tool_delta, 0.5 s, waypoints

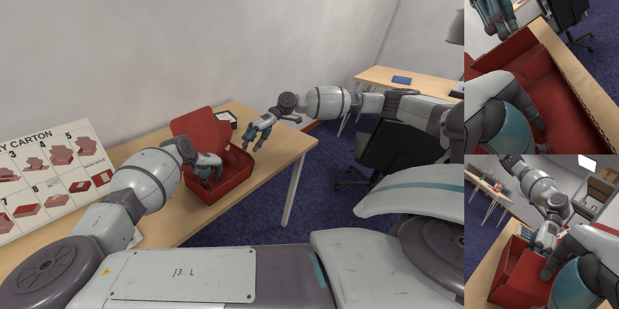R 76 555 747, -39 88 -26, -73 -47 -50, 27, tips 21 25 153, 22 91 155, 8 54 93. L -86 637 625, 0 100 2, -69 2 -73, 9, tips 21 -37 153, 23 -80 155, 9 -55 93. Base. Camera 1480, 0 62 78, 100 1 0

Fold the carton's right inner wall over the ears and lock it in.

R504535527490501500501t500500500i500501500m500500500 L502506524499501500528t505523503i498490501m500501499 B500500500
